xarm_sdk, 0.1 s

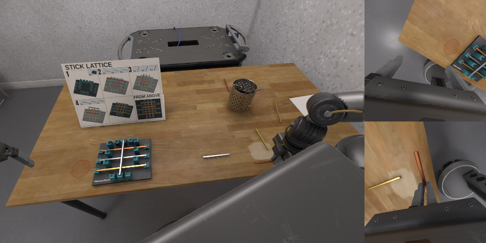R 209 -492 47, 1 0 -100, -93 36 0, 8. L 520 360 175, 0 0 -100, 0 -100 0, 110. Base. Head -26 52. Camera 117 -33 664, 55 -27 -79, -44 -90 0
right.set_servo_cartesian([209.5, -492.4, 47.1, -179.8, 0.3, -110.8])
right.set_gripper_position(62)
left.set_servo_cartesian([520.1, 360.2, 175.4, -180.0, 0.0, 0.0])
left.set_gripper_position(850)
base.move(0.0, 0.0, 0.0)
head.move(-26.0, 52.0)

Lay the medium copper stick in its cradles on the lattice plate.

right.set_servo_cartesian([241.3, -458.8, 75.5, -179.9, -0.1, -104.7])
right.set_gripper_position(0)
left.set_servo_cartesian([520.5, 360.6, 174.9, -180.0, 0.0, 0.0])
